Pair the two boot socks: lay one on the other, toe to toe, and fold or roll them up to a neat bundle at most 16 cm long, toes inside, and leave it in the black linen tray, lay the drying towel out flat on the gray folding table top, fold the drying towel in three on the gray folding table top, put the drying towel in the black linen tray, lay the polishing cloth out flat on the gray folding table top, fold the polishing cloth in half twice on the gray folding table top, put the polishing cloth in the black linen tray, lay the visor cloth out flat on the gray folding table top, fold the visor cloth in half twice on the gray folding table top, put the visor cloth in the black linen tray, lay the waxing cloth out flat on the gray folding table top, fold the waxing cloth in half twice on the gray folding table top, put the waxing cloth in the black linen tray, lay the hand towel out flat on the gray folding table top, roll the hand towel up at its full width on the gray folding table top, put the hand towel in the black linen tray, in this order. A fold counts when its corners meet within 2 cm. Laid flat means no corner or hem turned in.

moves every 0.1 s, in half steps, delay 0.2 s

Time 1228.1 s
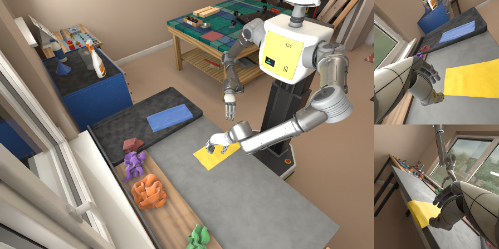C547 R552746494489582444488443419035t514525634i525576636m506576635r489577632e566719629 L523728419498600500592502460035t514475634i524424635m506423635r489423632e614632389

hold
hold
hold
R503498502
hold
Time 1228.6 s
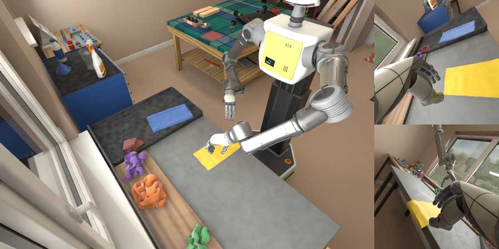C547 R552746494489582444488443419035t514525634i525576636m506576635r489577632e567719629 L523728419498600500592502460035t514475634i524424635m506423635r489423632e614631389

hold
hold
Re481492499
Re460484501
Re446478501 L502498501
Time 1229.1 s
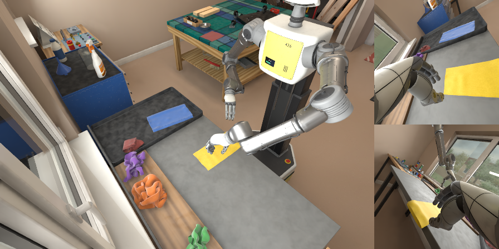C547 R552746494489582444488443419035t514525634i525576636m506576635r489577632e567719629 L523728419498600500592502460035t514475634i524424635m506423635r489423632e614631389

Re440478499
Re437474495
R502498501e434472493
Re431468491
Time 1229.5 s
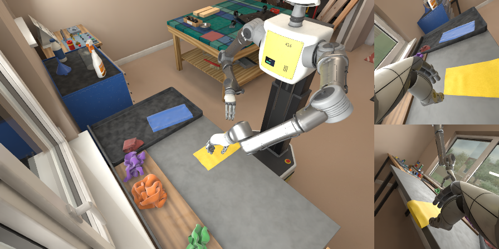C547 R552746494488582444488443419035t514525634i525576636m506576635r489577632e558715629 L523728419498600500592502460035t514475634i524424635m506423635r489423632e614631389

Re426466487
Re421460481
Re416456473
R503500500t500499500i500502500m500502500r500502500e426460470 L503498500
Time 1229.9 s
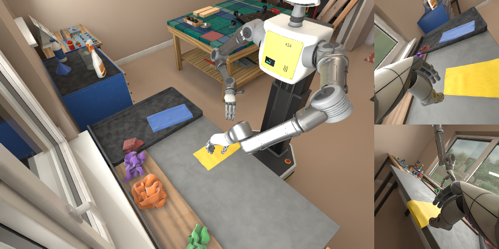C547 R552746494488582444488443419035t514525634i525576636m506576635r489577632e545709628 L523728419498600500592502460035t514475634i524424635m506423635r489423632e614631389

R508506496499504502500t499495500i500506500m500506500r500506500 L506498495500500503500
R515510489495510504500e513526482 L512498489502502504500
R525518481492518504500 L521500483504506505500
R529522476488524506500m500501500 L528502478504508505500
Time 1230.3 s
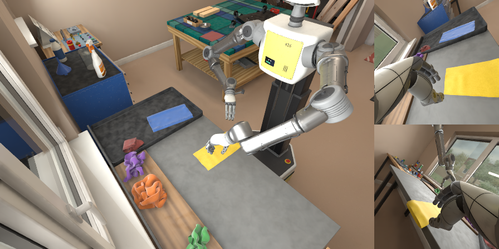C547 R553747493487581443487442420038t514523634i525578636m506578635r489579632e532703623 L523728419498600500592502460035t514475634i524424635m506423635r489423632e615632388

R530526475487526508500 L529506476503506507500
R527526475487526508500 L529508479503506507500
R524528476485526507500 L530508482503508507500
R523528477485526507500e565550460 L531508483505508506500
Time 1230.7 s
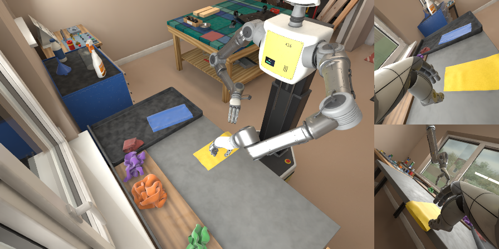C547 R557751489475576440477435427046t513520634i525582636m506582635r489583632e545716619 L528729415494600502590507456035t514475634i524424635m506423635r489423632e624638385

R523528477487526508500 L535512485505506506500
R523526477488526506500 L536514486504506505500
R522528479488526506500 L536512486503508507500
R520528482487526508500 L536512486503508507500
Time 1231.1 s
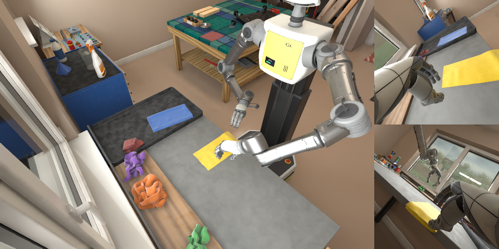C547 R561757483459568439468427440046t513520634i525582636m506582635r489583632e560727611 L534731411489599505587512452035t514475634i524424635m506423635r489423632e634645382

R519528484487526508500 L538516488505506506500
R515528482487526508500 L540520489505508506500
R504530473488528506500 L542526488506512509500
R493530471490526508500 L541526490508514510500
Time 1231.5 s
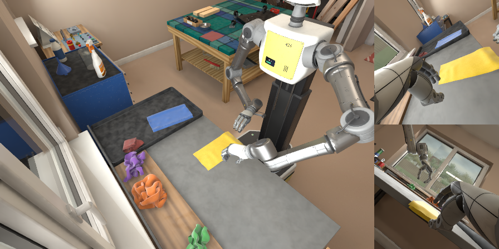C547 R565762479444559442462420454046t513520634i525582636m506582635r489583632e573734601 L542734408485598508583517448035t514475634i524424635m506423635r489423632e644652381

R487526474494520508500 L537524492508512510500
R485518480497514505500e504506446 L527518497506508509500
R491508489499508502500 L513510502
hold
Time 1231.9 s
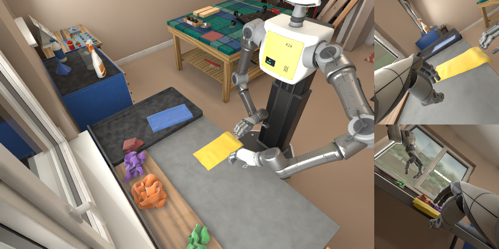C547 R564768473431551449460414468046t513520634i525582636m506582635r489583632e582738588 L551739405479597515577526441035t514475634i524424635m506423635r489423632e654662382

hold
hold
hold
hold
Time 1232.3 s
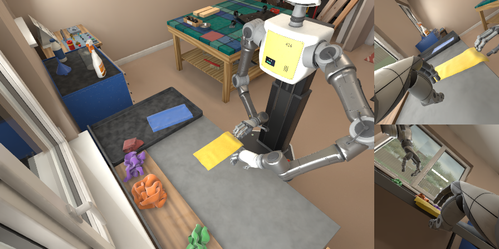C547 R562770471429550451460414470046t513520634i525582636m506582635r489583632e582738584 L552741406477596516575528441035t514475634i524424635m506423635r489423632e656665382

R498500503
hold
hold
hold
R496498499
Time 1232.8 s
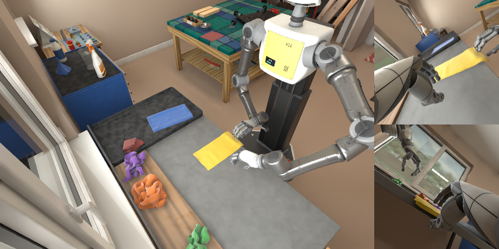C547 R562770471429551451459414470046t513520634i525582636m506582635r489583632e582738584 L552741405477596516576528441035t514475634i524424635m506423635r489423632e656665382

R491498496
R486498492
R484498489
R482498487
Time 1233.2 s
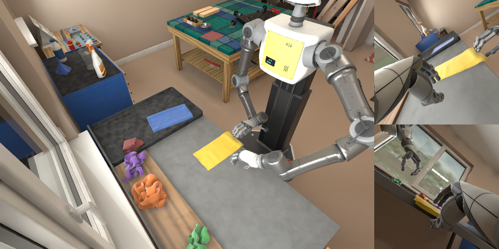C547 R561770471429551451459414470046t513520634i525582636m506582635r489583632e581738584 L552741405477596516576528441035t514475634i524424635m506423635r489423632e656665382

R481500489
R484500491
R489498495
R494498498
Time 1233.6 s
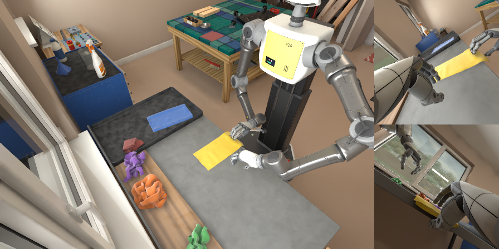C547 R557770468429551451459414470046t513520634i525582636m506582635r489583632e579738581 L552741405477596516576528441035t514475634i524424635m506423635r489423632e656665382

hold
hold
hold
R502494504t501505500i500496500m500497500r500496500
R502490504t501508500i500493500m500493500r500492500
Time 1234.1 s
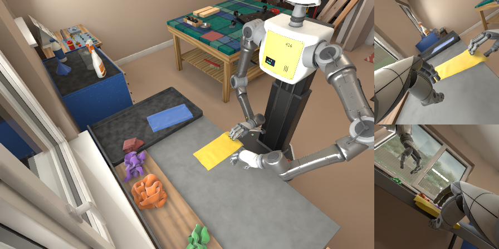C547 R556770467429551451459414470046t513520634i525582636m506582635r489583632e578738580 L552741405477596516576528441035t514475634i524424635m506423635r489423632e656665382

R504488505t502511500i500490500m500491500r500489500
R505488503t501505500i500494500r500494500
R505490503t501504500i500494500m500495500r500495500
R502490504t500502499i500498499m500499500r500496500
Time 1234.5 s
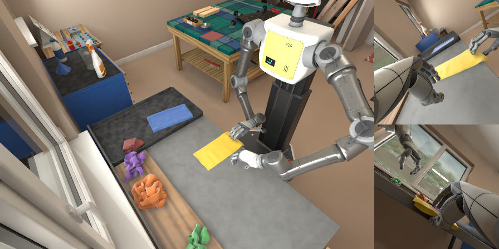C547 R556768467429551451459414470029t515528634i525574636m506574635r489573632e579738581 L552741405477596516576528441035t514475634i524424635m506423635r489423632e656665382

Rt501513496i499492498m500497499r500495500
Rt500501500i500499500m500498500r500500499
R502498501t500506498i500496499m500498499r500498499
Rt499494502i501503501m500500501r500502500
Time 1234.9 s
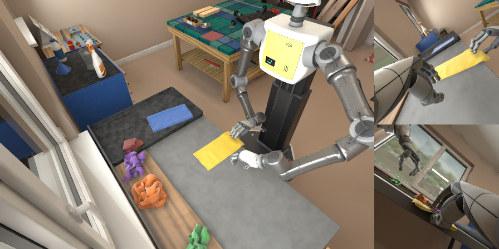C547 R557767468429551451459414470017t516536632i524567634m506571635r489568632e579738582 L552741405477596516576528441035t514475634i524424635m506423635r489423632e656665382

Rt499497501
Ri500503501m500500501
Rt500500501i500499500m500498500r500498500
R502496504t501504500i500495500m500495500r500495500
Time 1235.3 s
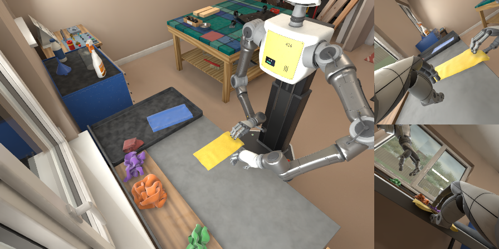C547 R557767467429551451459414470021t516532634i525569635m506570635r489570631e579738582 L552741405477596516576528441035t514475634i524424635m506423635r489423632e656665382

R502494504t501505500m500495500r500494500
R502494504t501505500i500496500m500495500r500495500
R502496504t501504500i500495500m500495500r500494500
Rt501504500i500495500m500495500r500494500
R502496504t501504500i500495500m500495500r500494500
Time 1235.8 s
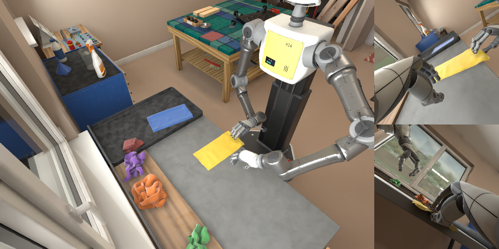C547 R557766468429551451459414470012t516537634i525564635m506565635r489564632e579738582 L552741405477596516576528441035t514475634i524424635m506423635r489423632e656665382

Rt501504500i500495500m500494500r500494500
Rt501504500i500495500m500494500r500494500
Rt501504500i500494500m500494500r500494500
Rt501506500i499493499m500493499
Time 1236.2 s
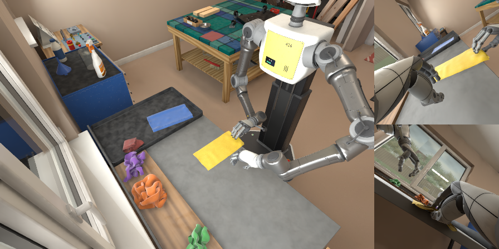C547 R557765468429551451459414470001t517541634i525559636m506559636r489557632e579738583 L552741405477596516576528441035t514475634i524424635m506423635r489423632e656665382

Rt501506498i499496498m500496498
Rt502515495i498492497m500494497
Rt503523492i497489496m499492496
Rt503525492i497489496m499491496
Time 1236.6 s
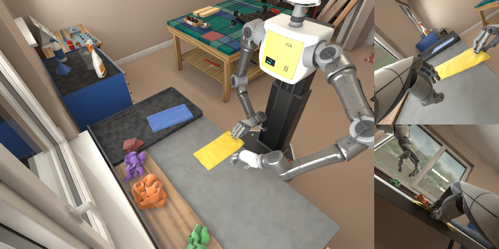C547 R557765468429551451459414470000t516539636i526555636m507555637r489552632e579738583 L552741405477596516576528441035t514475634i524424635m506423635r489423632e656665382

Rt503525492
Rt503524491
Rt503524491
Rt503524491
Rt503524491
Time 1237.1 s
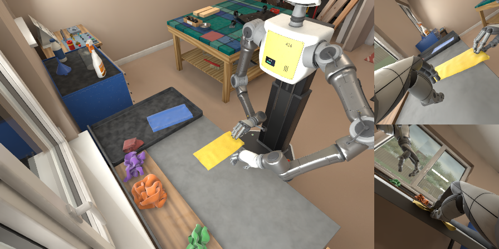C547 R557766468429550451460414470000t517540636i525555636m507556637r489551632e579738583 L552741405477596516576528441035t514475634i524424635m506423635r489423632e656665382

Rt503524491
Rt503524491
Rt503524492
Rt503524492
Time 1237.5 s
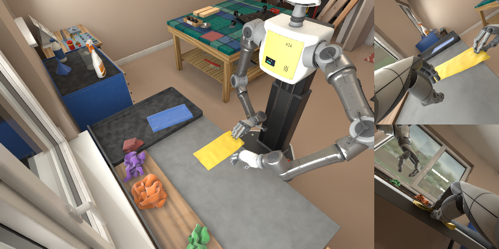C547 R558765468429550451460414470000t517539636i525554636m507556637r489551632e579738583 L552741405477596516576528441035t514475634i524424635m506423635r489423632e656665382

Rt503525491
Rt503524491
Rt503524491
Rt503524491
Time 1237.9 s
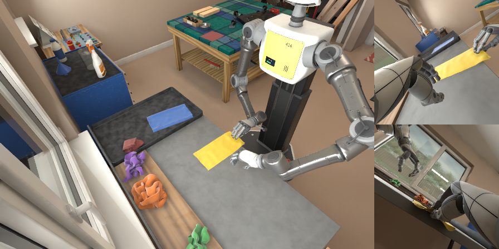C547 R558765468429550451460414470000t517540636i525554636m507556637r489551632e579738583 L552741405477596516576528441035t514475634i524424635m506423635r489423632e656665382

Rt503524491
Rt503524492
Rt503524492
Rt503524492
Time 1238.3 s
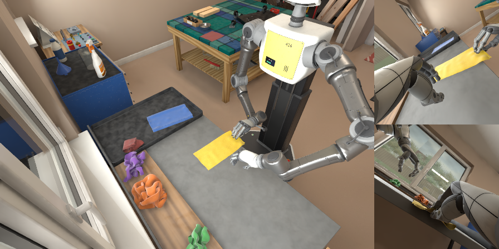C547 R558765468429550451460414470000t517539636i525554636m507555637r489551632e579738583 L552741405477596516576528441035t514475634i524424635m506423635r489423632e656665382

R500498503t503524491
Rt503525491
Rt503524491
Rt503524491
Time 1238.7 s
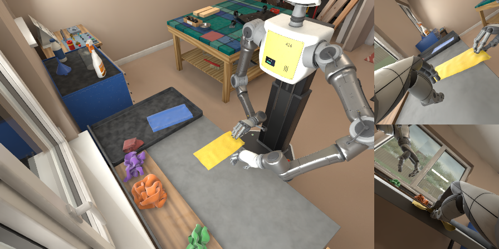C547 R558765468429550451460414470000t517539636i525554636m507556637r489551632e579738583 L552741405477596516576528441035t514475634i524424635m506423635r489423632e656665382

Rt503524491
R500498503t503525491
Rt503525492
Rt503525492
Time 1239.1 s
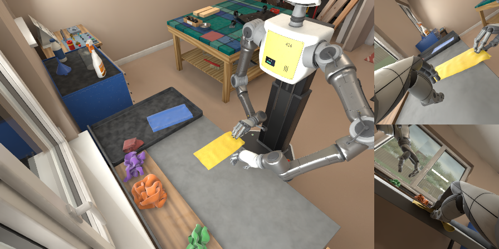C547 R558765468429550451460414470000t516539636i525554636m507555637r489551632e579738583 L552741405477596516576528441035t514475634i524424635m506423635r489423632e656665382

Rt503525491
Rt503525491m499490495
Rt503524491
Rt503524491
Rt503525491
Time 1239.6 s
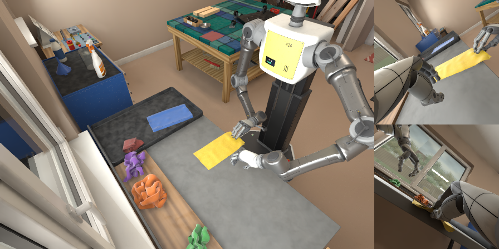C547 R558765468429551451459414470000t517540636i525554636m507556637r489551632e579738583 L552741405477596516576528441035t514475634i524424635m506423635r489423632e656665382

Rt503525491
Rt503525491
Rt503525491
Rt503525491
